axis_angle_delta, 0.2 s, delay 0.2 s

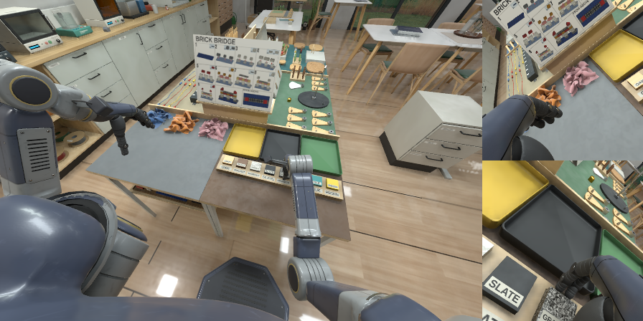R 564 -65 39, 2 -1 -100, 100 -1 2, 49, tips 15 15 124, 24 79 126, 6 79 125, -10 43 56, -22 42 51. L 367 410 318, 0 0 -100, -100 0 0, 96, tips 15 12 123, 21 -106 124, 4 -106 125, -13 -107 122, -28 -104 102. Base. Head 15 51. Camera 106 22 649, 60 16 -78, 26 -97 0

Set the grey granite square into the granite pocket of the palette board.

right position: 0.0 0.0 -0.1; rotation: 0.19 -0.70 0.69 0.1; gripper: 7.1; thumb: 0.0 -1.4 0.0; index: 0.0 0.8 0.0; middle: 0.0 0.9 0.0; ring: 0.0 -0.3 0.5; little: 0.1 -0.2 0.5
left position: 0.0 0.0 0.0; rotation: 0.78 -0.54 0.32 0.1
base: 0.0 0.0 0.0
